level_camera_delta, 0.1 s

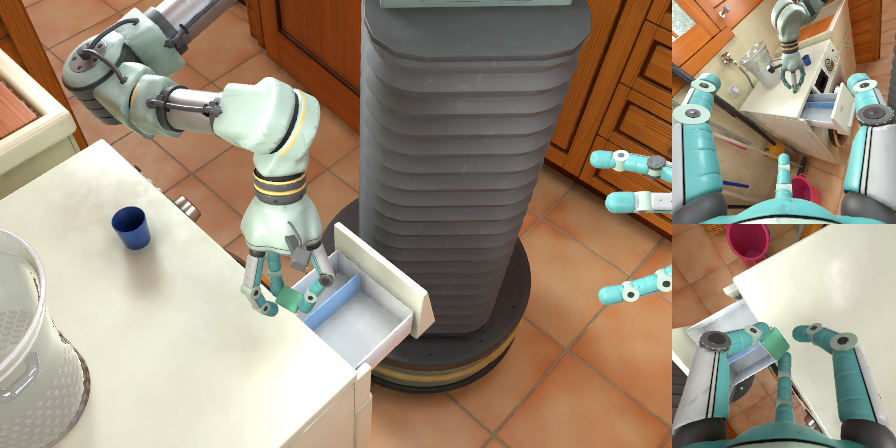R -80 720 420, -3 92 -39, -98 5 20, 34, tips 0 -27 147, 17 10 145, -23 14 147. L 260 521 391, -96 24 14, 15 4 99, 142, tips 0 82 147, 71 -41 147, -71 -41 147. Camera 1655, -2 80 60, 100 2 0

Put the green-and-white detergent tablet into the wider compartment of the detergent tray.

R530501520508522492499t500502499i504502501m502496499 L500500500500500500500
